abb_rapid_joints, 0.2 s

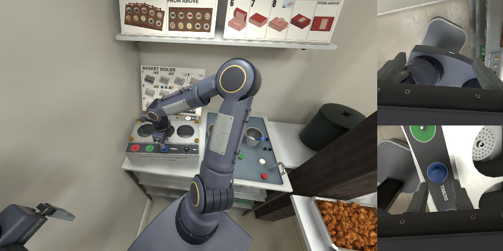R joints 35 17 36 116 -37 56 -7, 385 -265 194, 1 0 -100, 49 -87 0, 39. L joints -42 -12 -4 114 -16 90 60, 251 157 382, 0 0 -100, 34 -94 0, 110. Torso joints 595. Base. Head -47 48. Camera 26 -58 767, 45 -49 -74, -73 -68 0
T_ROB_R: MoveAbsJ [34.7,17.2,36.1,115.7,-37.2,56.0,-6.7], vmax, fine, tool0;
T_ROB_R: g_MoveTo 38.9;
T_ROB_L: MoveAbsJ [-41.9,-11.6,-3.7,113.6,-16.4,90.5,59.7], vmax, fine, tool0;
T_ROB_L: g_MoveTo 110.0;
Set_torso [595.4];
Set_base [0.0,0.0,0.0];
Set_head [-47.0,48.1];

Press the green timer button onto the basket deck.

T_ROB_R: MoveAbsJ [41.4,7.9,36.8,117.8,-29.3,56.9,-18.3], vmax, fine, tool0;
T_ROB_R: g_MoveTo 43.9;
T_ROB_L: MoveAbsJ [-41.9,-11.5,-3.7,113.6,-16.4,90.5,59.7], vmax, fine, tool0;
